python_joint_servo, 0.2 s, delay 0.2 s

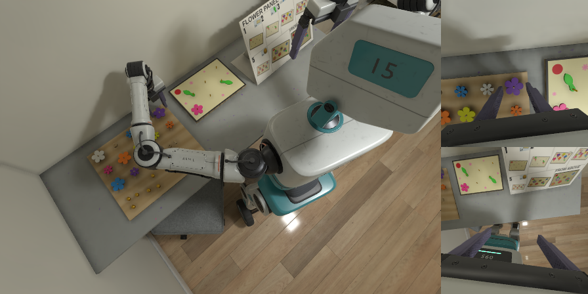R joints 140 25 -81 90 140 -115 81, 290 -93 373, 0 0 -100, 0 -100 0, 128. L joints 88 61 -80 78 -93 98 -145, 507 440 47, 0 0 -100, 31 -95 0, 63. Torso joints 383. Base. Camera -86 390 930, 33 -13 -94, -43 -90 -2
right.servo_j([2.446, 0.431, -1.414, 1.564, 2.443, -2.006, 1.406])
right.gripper.move(0.128)
left.servo_j([1.537, 1.071, -1.395, 1.362, -1.620, 1.709, -2.537])
left.gripper.move(0.063)
torso.move(0.383)
base.move(0.000, 0.000, 0.000)

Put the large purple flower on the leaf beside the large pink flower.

left.servo_j([1.504, 1.079, -1.402, 1.372, -1.626, 1.671, -2.538])
